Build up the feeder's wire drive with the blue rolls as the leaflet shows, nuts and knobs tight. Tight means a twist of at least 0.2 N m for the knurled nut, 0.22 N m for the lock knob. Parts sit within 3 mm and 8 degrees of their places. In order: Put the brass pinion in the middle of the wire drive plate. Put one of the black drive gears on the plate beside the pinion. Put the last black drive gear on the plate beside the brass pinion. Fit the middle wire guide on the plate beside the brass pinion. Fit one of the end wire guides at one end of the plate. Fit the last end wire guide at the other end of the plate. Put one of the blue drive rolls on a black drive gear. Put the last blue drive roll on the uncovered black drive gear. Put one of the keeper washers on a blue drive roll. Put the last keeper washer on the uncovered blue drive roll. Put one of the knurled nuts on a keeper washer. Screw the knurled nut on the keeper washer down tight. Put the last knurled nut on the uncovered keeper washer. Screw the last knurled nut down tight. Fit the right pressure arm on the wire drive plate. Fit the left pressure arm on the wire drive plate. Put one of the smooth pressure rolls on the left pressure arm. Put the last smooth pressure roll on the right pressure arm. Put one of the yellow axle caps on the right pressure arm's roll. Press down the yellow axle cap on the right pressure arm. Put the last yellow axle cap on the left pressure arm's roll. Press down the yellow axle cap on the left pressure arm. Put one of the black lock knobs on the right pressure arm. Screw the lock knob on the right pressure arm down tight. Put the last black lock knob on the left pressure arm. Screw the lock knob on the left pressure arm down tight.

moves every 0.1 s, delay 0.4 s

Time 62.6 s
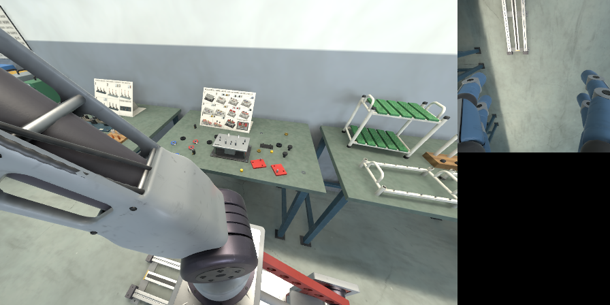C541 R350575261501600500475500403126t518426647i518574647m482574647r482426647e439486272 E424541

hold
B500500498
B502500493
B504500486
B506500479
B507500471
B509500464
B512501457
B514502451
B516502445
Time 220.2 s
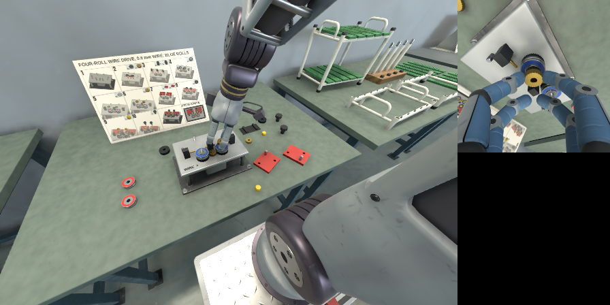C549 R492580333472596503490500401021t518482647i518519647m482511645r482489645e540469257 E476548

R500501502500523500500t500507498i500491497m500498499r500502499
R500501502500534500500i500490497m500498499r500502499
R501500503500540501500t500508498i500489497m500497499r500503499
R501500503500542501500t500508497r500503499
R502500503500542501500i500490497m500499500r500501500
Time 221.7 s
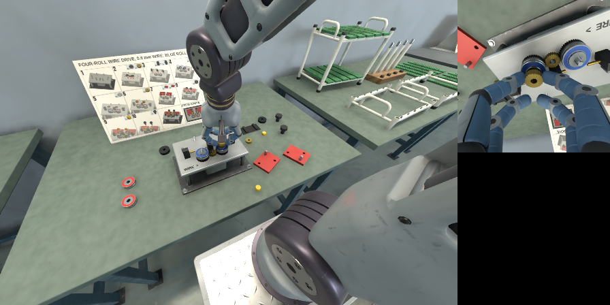C549 R495581336499596528400500498020t518482647i518519647m482512645r482488645e544469255 E476548

R504501496499560501500t500506498i500490497m500497499r500503499
R503500495499560501500t500507498i500489497m500496499r500504499
R502501495499560500500t500509497i500486495m500494498r500506498
R501501494500560500500t500508497m500496498r500504498
R500501494500560500500t500506498i500489497m500500499r500500499
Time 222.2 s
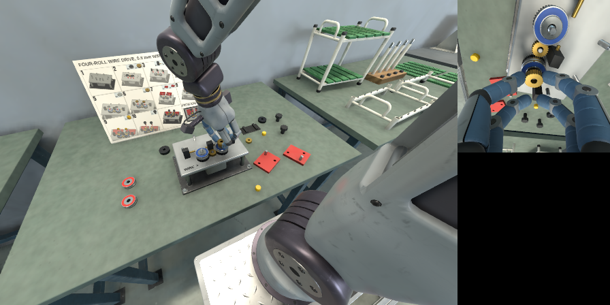C549 R497580335520596520431500573020t519483647i518519647m482511645r482489645e538468264 E476548

R499501494499560500500t500505498i500491497m500503501r500497501
R498501495499560500500t500504499i500492498m500504502
R498501496499560500500i500491497m500502501
R497501496500561501500t500506498i500490497m500499500r500501500
R496501497500561501500i500491497m500499500r500501500
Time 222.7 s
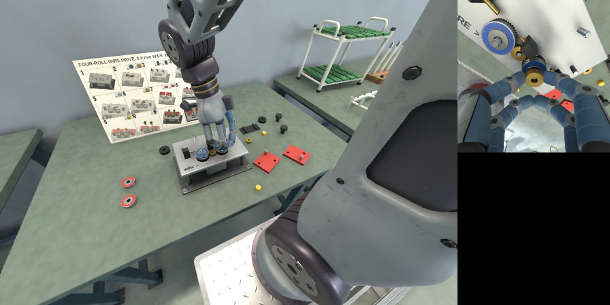C549 R498580332527596493527499596020t519483646i518519647m482507643r482493643e530469274 E476548

R496500498500560501500r500499500
R495501499499560501500t499506498i500492498m500501500
R496500500499560501500i500493498
R496500501499560501500
R496500502500560500500t500507498i501491498m500499500r500502500
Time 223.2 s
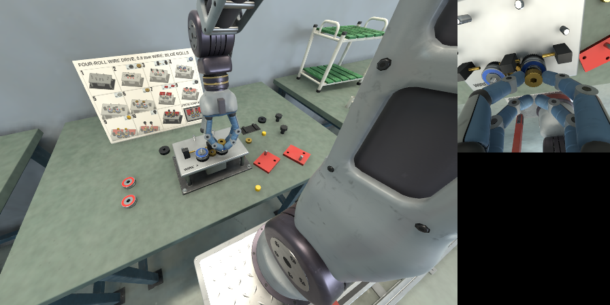C549 R495581330504596473599500515020t519482647i518518647m482509644r482491644e530469277 E476548

R496501503500556500500t500509497i501490497m500497499r500503499
R498500502500546501500i501490497
R499500502500532501500t500508497i501491497m500499499r500501499
R499500501500516500500t500506498i501493498m500502501r500498501
Ri501494498m500503501
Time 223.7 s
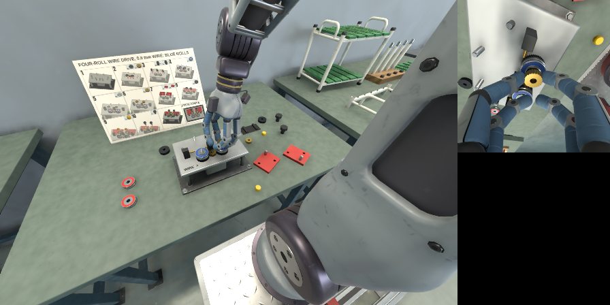C549 R492581331479596482564499424020t518482647i518518647m482509644r482491644e534468270 E476548

Ri501494498r500497501
Ri501494498
Rt500505498i501495498r500499500
Rt500502500i500498500r500501500
Rt500499500i500500501
Ri500501500r500501500
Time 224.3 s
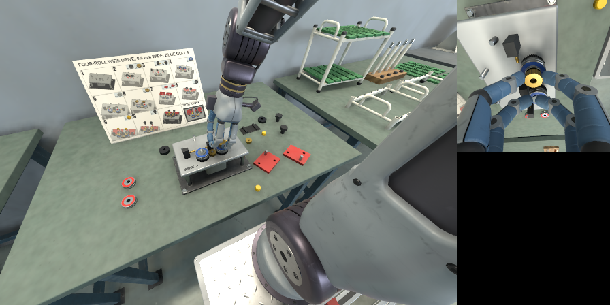C549 R492581332474596491532499405020t518482647i518518647m482509644r482491644e537468264 E476548

Rt500499500m500501500r500499500
Rt500499500i500501499m500502500r500498500
R500500499500499501500t500497500i500503500m500503500r500496500
R500499499500495500500t500495500i500505500m500508501r500492501
R501497499501489500500t500497499i500503500m500509501r500491501
R501496499501477500500t500500499i500501500m500508502r500492502
R502495497500464500500m500505501r500495501
R503497496500450499500m500503501r500497501
R505497496500441499500
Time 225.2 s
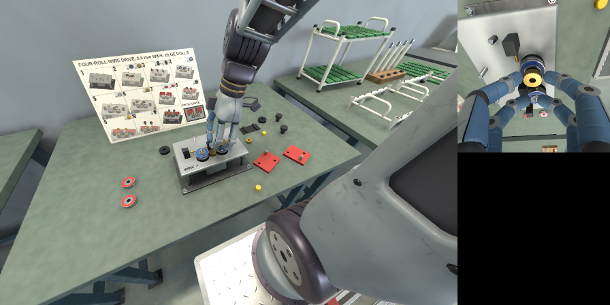C549 R492581331474596490534500406029t518477647i518522647m482514645r482486645e537468264 E476548

R505499497500437499500
R506500499500437500500r500499500
R506500500500437500500
R506500501500437499500
R505500502500436499500
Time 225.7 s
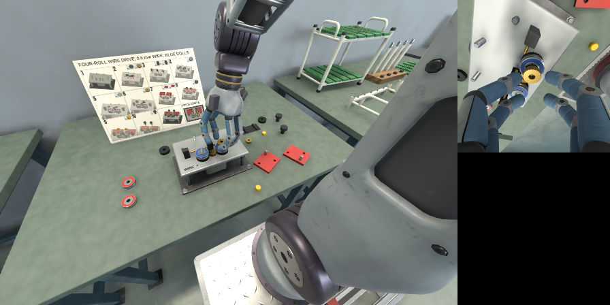C549 R493579330483596478579500439030t518477646i518523647m482522646r482478646e534468270 E476548

R504500503500436499500
R503500505500437500500
R503500505500437500500
R501500506500437499500
R500499506500437499500
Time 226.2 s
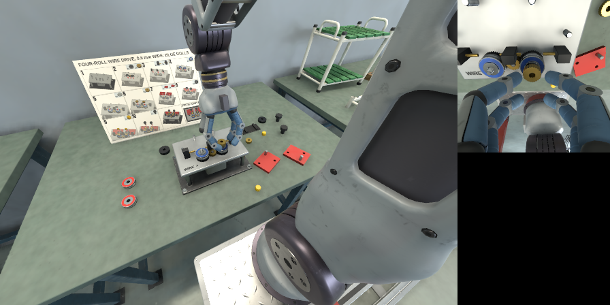C549 R497578330515596477585500552030t518477646i518523647m482522647r482477647e530469276 E476548

R498500506500437500500
R498499505500436500500
R496500505501436500500
R495499504501437500500
R495500503500442500500
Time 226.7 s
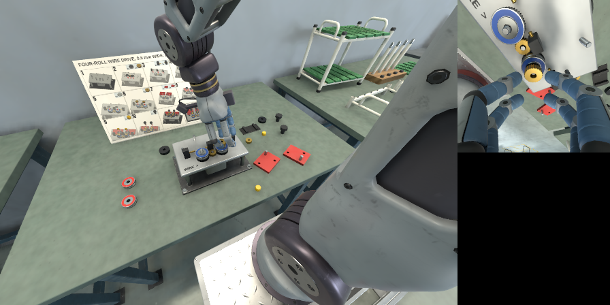C549 R499579333528596502492500600030t518477646i518523647m482522647r482477647e533468270 E476548

R495499502500447499500
R496500501500452499500
R496499499501455500500
R496500499501457500500
R496500499500458500500
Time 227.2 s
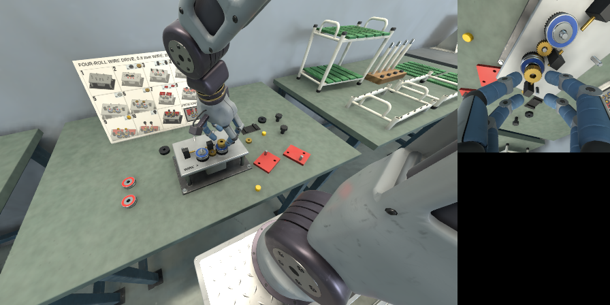C549 R496578336511596526408500540030t518477646i518523647m482522647r482477647e542469259 E476548

R496501499500459499500
R497500498500459500500
R497500497500459500500
R498501497500458500500
R498503496501456499500
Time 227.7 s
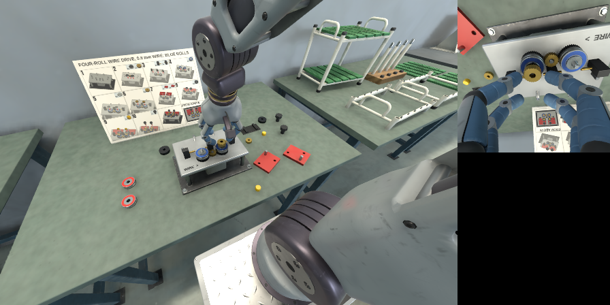C549 R493579336490596526407500464030t518477646i518523647m482522647r482477647e545469253 E476548

R498504496501457499500
R499505496500461500500
R500505497500468500500
R500504498500481500500
hold
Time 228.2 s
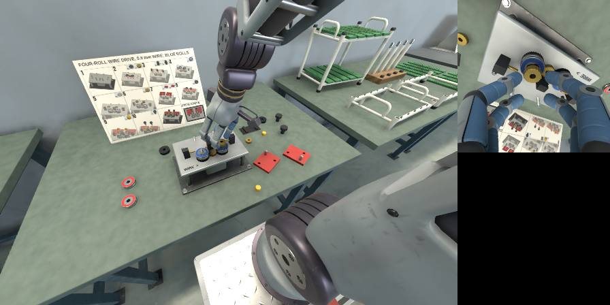C549 R492579334475596513453500412030t518477646i518523647m482522647r482477647e542469254 E476548

hold
hold
Rt500502500i500497500m500498500r500502500
Rt500504500i500494500m500495500r500505500
Rt500504500
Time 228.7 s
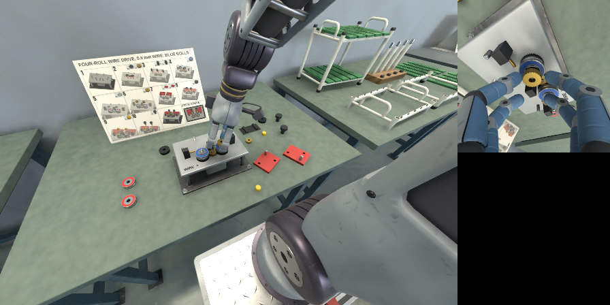C549 R491581333472596501496500400030t518477646i518523647m482522647r482477647e539468259 E476548

Rt501500500i500498500m500499500r500502500
R500500500500502500500t500507497i500489496m500490496r500510496
R500500500500504500500t500517493i500477489m500477490r500523490
R500500501500509500500t500522490i500470484m500472485r500528485
R500499502500517500500t500522490i500470484r500521489
R501499503500529500500t500524490i500469484m500481490r500518490
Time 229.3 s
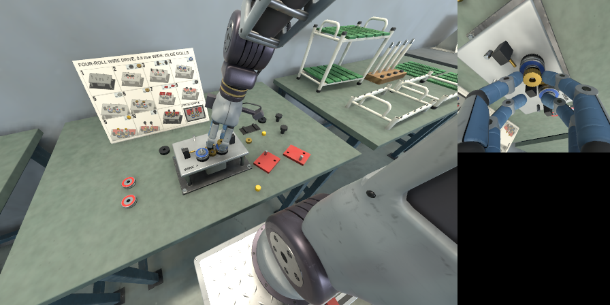C549 R491581333472596501496500400024t519479647i518519647m482518646r482482646e539468259 E476548

R501499504500539500500t500523490m500482491
R501499504500543500500m500483491r500517491
R502499504500542501500t500520491i500471486m500485492r500515492
R502499503500541501500t500518493i500474488m500487494r500513494
R502499503500541501500t500517493i500475488m500488494r500512494
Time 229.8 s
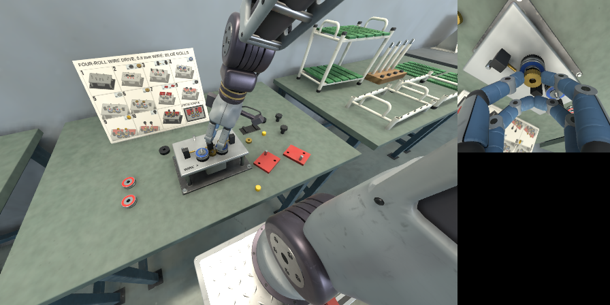C549 R492581334474596510466500406018t519482645i518516645m482505641r482495641e540469256 E476548

R503499502500541500500t500516494i500476489m500489495r500511495
R503499502500540500500t500516494i500477490m500490495r500510495
R503500502499541500500t500515495i500478491m500491496r500509496
R504500501499543501500t500514495i500479492m500492497r500508497
R505500501500545501500t499513495i500481492m500494497r500506497
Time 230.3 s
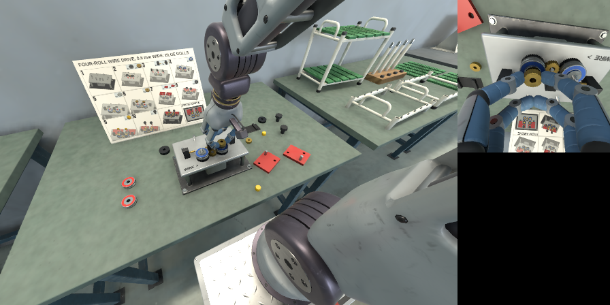C549 R493581336486596525412500452019t519482646i518517646m482505642r482494642e544469253 E476548

R505500500500549501500t499512495i500483493m500496498r500505498
R505500499500554500500t500510496i500485494m500498499r500503499
R505500498499558500500t500509497i500486495m500499500r500502500
R505500496499561500500r500501500
R505501495500562501500
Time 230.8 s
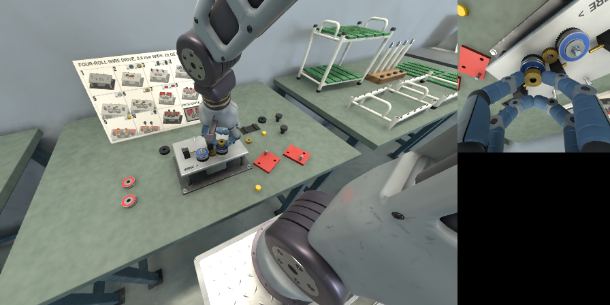C549 R496581336506596527403500523019t518482646i518517646m482505642r482494642e543469258 E476548

R504501494500563500500t500509497i500487495m500499499
R503501494499563500500t500508498i500488496r500500499
R501501494499564500500t500507498i500489496m500501500r500499500
R500500493499563501500
R499501493499563501500t500508497
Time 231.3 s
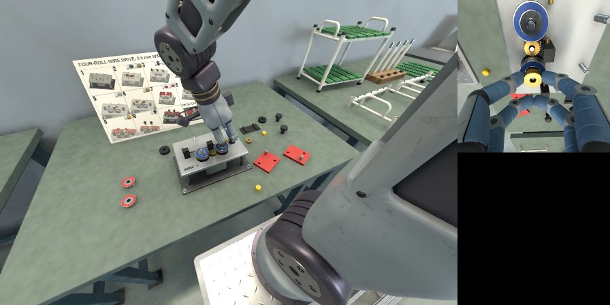C549 R498581335525596512458499591020t518481646i518517647m482507643r482493643e535468268 E476548

R498501494499563501500
R497501495499563500500
R496500496499563500500t500509496i500487495m500498499r500502499
R495500497499564501500t500511496i500486495m500496499r500504499
R495500498499564501500t500512496i500485494m500495498r500505498
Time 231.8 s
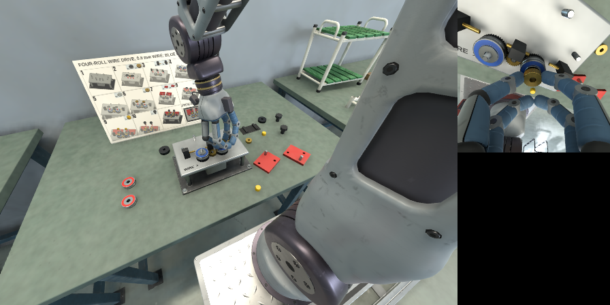C549 R498581331522596484560500580020t519481647i518517646m482508643r482492643e529469276 E476548

R494500499499563501500t500514495i500482493m500493497r500507497
R494500501499563501500i500483493m500494497r500506497
R495500502500563501500t500513495i500484494m500495498r500505498
R496500503500556501500t500512495i500485494m500496498r500504498
R497500503500545500500t500511496i500486495m500497499r500503499
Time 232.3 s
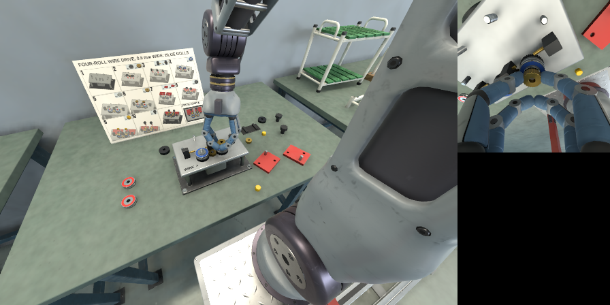C549 R495581329496596473599500484020t519480646i518516646m482506643r482493643e532469275 E476548

R498500502499529500500m500498499r500502499
R499500500500514501500i500486495
hold
Rt500510496
hold
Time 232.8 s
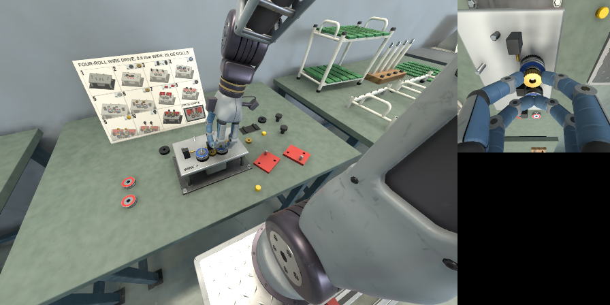C549 R492581331475596489538500407019t519481646i518517646m482506643r482493643e536468265 E476548

Rt500508497i500491497m500498499r500502499
Rt500502499i500497499m500499500r500501500
Rt500500501i500501500m500501500r500499500
R500500500500499500500t500499500
R500500500500498500500i500501500m500501500r500499500
R500498500500494500500t500500499i500501500m500501500r500499500
R500497499500487500500t500497500i500503500m500504500r500496500
R501495498500474500500t500497500i500503500
R502496497500461499500i500503500m500504501r500496501
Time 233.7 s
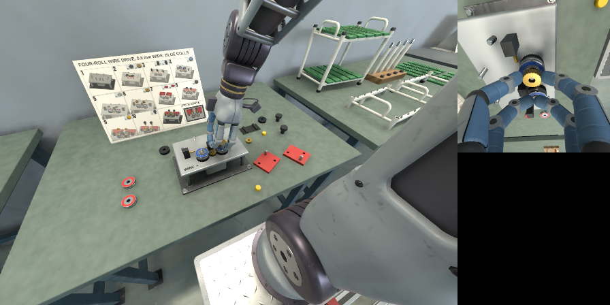C549 R492581331473596491532500405023t519479647i518518646m482507643r482492643e537468263 E476548

R504496496500448499500t499500500m500509502r500492502
R505498496500440499500t500501500i500502500m500510503r500491503
R506499498500437500500t500502500r500492502
R506500499500437500500m500505502r500495502
R506500500500437499500m500503501r500497501
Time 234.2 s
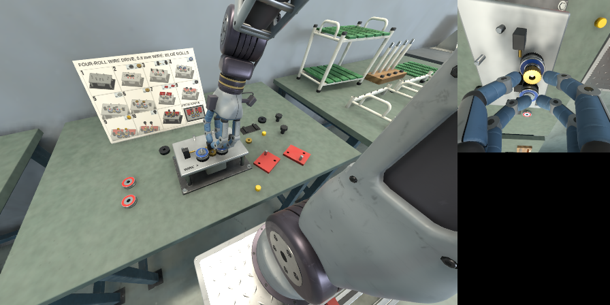C549 R492579330478596483561500421029t519475647i518521646m482511643r482488643e536468267 E476548

R506500501500436499500r500498501
R505500504500436499500
R505499504500437499500m500501500
R503500505500437499500
R503499505500437500500
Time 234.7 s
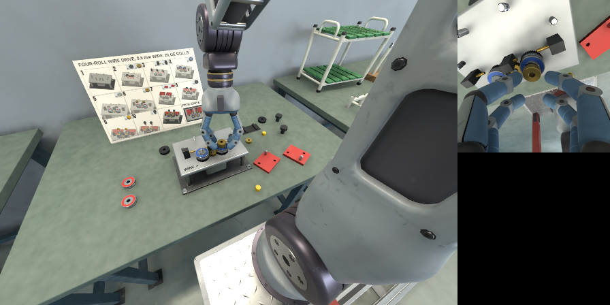C549 R496579329504596473599500515029t518477647i518523647m482522646r482479646e531469275 E476548

R501500507500437500500
R500499506500437500500
R497500506500436499500
R497499505500436500500
R496500505500437500500
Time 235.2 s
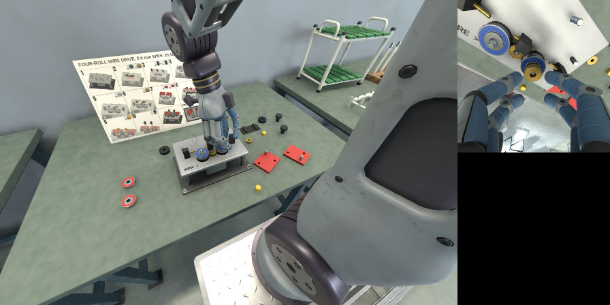C549 R499579332527596491531500595029t518477647i518523647m482523646r482478647e531469273 E476548

R496499504501438500500
R495500502501443500500
R495499501501448500500
R495500501500452499500
R496500500500455499500
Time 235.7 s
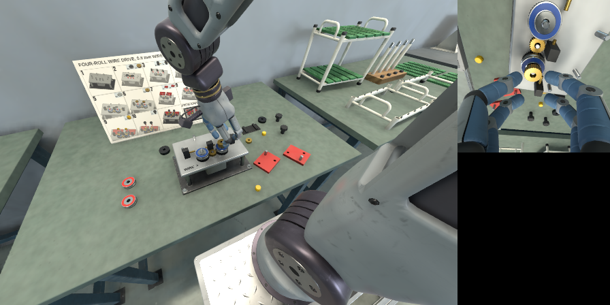C549 R498578335522596517437500578029t518477647i518523647m482523646r482478647e538468263 E476548

R496500499500458500500
R497499498500459500500
R497500498500459500500
R497500498501459500500
R497501498501458500500
